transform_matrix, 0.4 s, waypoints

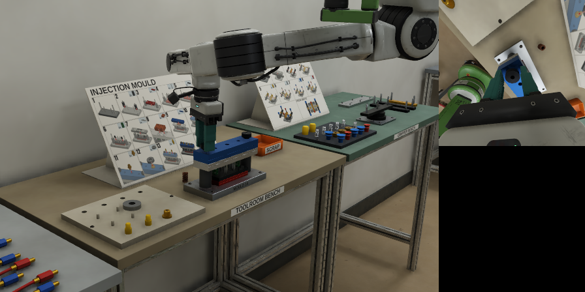R 808 -26 142, 0 0 -100, 78 -63 0, 37. Base. Camera 229 1244 570, 37 -88 -30, -92 -40 2
matrix: 0.626 0.780 0.000 0.808 0.780 -0.626 -0.005 -0.026 -0.004 0.003 -1.000 0.142; gripper: 0.037
base: 0.000 0.000 0.000

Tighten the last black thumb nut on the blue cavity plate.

matrix: -0.276 0.961 0.000 0.808 0.961 0.276 0.003 -0.027 0.003 0.001 -1.000 0.142
